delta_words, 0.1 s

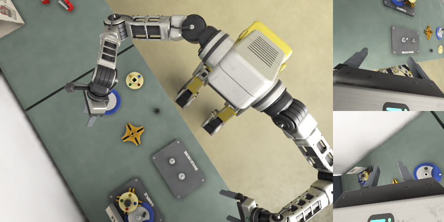R -276 865 91, -45 73 -51, -36 38 85, 51. L 246 977 -246, -62 78 10, -29 -35 89, 110. Base. Camera 1115, 1 99 13, 100 -1 0

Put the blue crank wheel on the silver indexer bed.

R left 13 down 50 away 20 tipaway 6 cw 14 tipright 6 close 5 L right 28 down 14 near 11 tipnear 2 ccw 14 tipright 10 B500500500
